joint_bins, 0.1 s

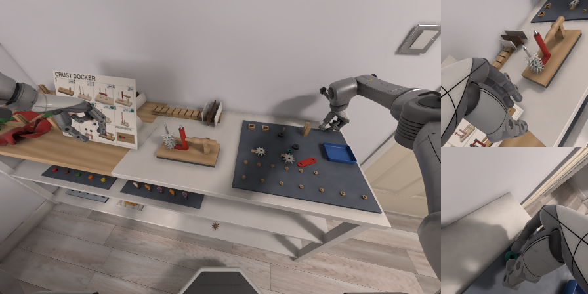R joints 77 55 -91 33 -94 73 -100, 754 -529 19, -2 24 -97, 12 -96 -24, 4, tips 17 36 122, 19 64 123, 7 48 68, -11 47 60. L joints 117 107 -126 107 -55 43 145, 511 406 204, 0 0 -100, -78 62 0, 30, tips 15 -28 135, 26 -74 136, 7 -74 135, -11 -44 71. Torso joints 631. Base. Head 0 46. Camera 136 1 531, 70 0 -72, 0 -100 0

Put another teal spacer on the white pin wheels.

128 128 128 128 128 128 128 0 128 128 128 128 128 128 128 128 128 128 128 128 128 128 128 128 128 128 128 73 128 128 128 128 128 128 128 128 128 128 128 128 128 128 128 128 128 128
